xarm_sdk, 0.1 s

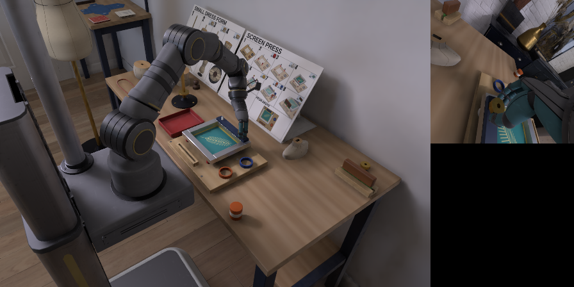R 465 67 79, -1 0 -100, -51 -86 1, 29, tips 12 18 105, 18 60 105, 3 58 105. Base. Camera -99 -613 762, 42 64 -64, 83 -56 0
arm.set_servo_cartesian([465.4, 67.5, 78.7, 179.6, 0.2, -30.4])
arm.set_gripper_position(301)
arm.move_thumb(12.2, 18.2, 104.6)
arm.move_index(17.9, 60.4, 104.9)
arm.move_middle(3.2, 58.3, 104.8)
base.move(0.0, 0.0, 0.0)

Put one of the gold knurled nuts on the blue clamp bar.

arm.set_servo_cartesian([467.2, 67.2, 80.3, 180.0, 0.1, 4.6])
arm.set_gripper_position(391)
arm.move_thumb(13.2, 12.2, 104.6)
arm.move_index(17.9, 66.4, 104.9)
arm.move_middle(3.2, 65.3, 104.8)
base.move(0.2, -0.1, 0.0)
